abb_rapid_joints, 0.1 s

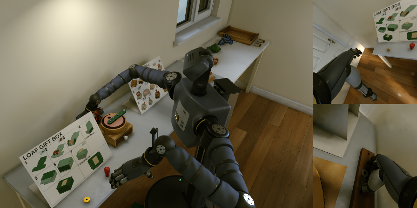R joints 65 64 -88 82 82 -32 -1, 584 -384 817, -1 -1 -100, 94 35 -1, 18, tips 17 23 106, 17 69 108, 6 44 74, -10 40 66, -21 39 59. L joints 99 76 -72 126 83 -82 41, 455 284 1138, 0 0 -100, -98 18 0, 96, tips 15 28 114, 21 -121 114, 4 -122 115, -13 -122 112, -29 -118 91. Torso joints 700. Base. Camera 614 837 1954, -31 -73 -61, -94 34 7
T_ROB_R: MoveAbsJ [64.7,64.0,-88.0,82.4,81.8,-31.6,-1.0], vmax, fine, tool0;
T_ROB_R: g_MoveTo 18.3;
T_ROB_R: Set_thumb [16.9,23.2,106.3];
T_ROB_R: Set_index [17.3,69.5,108.0];
T_ROB_R: Set_middle [6.1,43.6,74.0];
T_ROB_R: Set_ring [-9.8,40.1,66.3];
T_ROB_R: Set_little [-20.9,39.3,59.4];
T_ROB_L: MoveAbsJ [98.8,75.7,-72.0,125.9,83.4,-81.8,40.7], vmax, fine, tool0;
T_ROB_L: g_MoveTo 96.0;
T_ROB_L: Set_thumb [15.3,27.6,114.1];
T_ROB_L: Set_index [20.7,-121.4,114.2];
T_ROB_L: Set_middle [4.2,-121.7,115.4];
T_ROB_L: Set_ring [-12.8,-121.7,111.9];
T_ROB_L: Set_little [-28.6,-118.0,91.1];
Set_torso [699.9];
Set_base [0.0,0.0,0.0];

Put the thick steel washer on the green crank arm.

T_ROB_R: MoveAbsJ [64.4,64.1,-88.0,82.4,81.9,-31.1,-1.3], vmax, fine, tool0;
T_ROB_R: g_MoveTo 13.9;
T_ROB_R: Set_thumb [16.9,26.2,106.3];
T_ROB_R: Set_index [17.3,64.5,108.0];
T_ROB_R: Set_middle [5.9,43.6,74.4];
T_ROB_R: Set_ring [-9.8,40.1,66.5];
T_ROB_R: Set_little [-20.7,39.3,58.9];
T_ROB_L: MoveAbsJ [98.8,75.6,-72.0,125.9,83.4,-81.8,40.7], vmax, fine, tool0;
T_ROB_L: Set_thumb [15.2,27.4,114.2];
T_ROB_L: Set_index [21.0,-121.6,114.1];
T_ROB_L: Set_middle [4.2,-121.6,115.4];
T_ROB_L: Set_ring [-12.9,-121.9,111.8];
T_ROB_L: Set_little [-28.5,-118.1,91.9];
Set_base [-0.2,0.0,0.0];
